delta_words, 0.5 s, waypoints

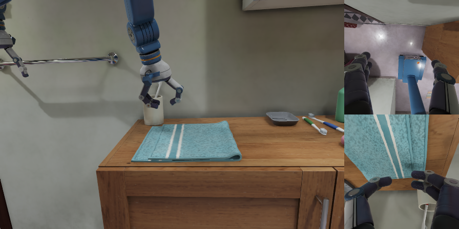R -30 164 759, 20 95 24, -96 14 26, 36, tips 0 -28 130, 12 26 131, -12 26 131. L -595 47 874, 0 100 0, 100 0 -10, 126, tips 0 75 145, 12 -74 147, -12 -74 147. Camera 267, -1 25 97, 100 5 0

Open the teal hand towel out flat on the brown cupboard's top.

R right 17 down 38 near 43 tipnear 20 ccw 7 tipleft 8 open 1t500499500i500501500m500500500 L right 0 tipaway 0
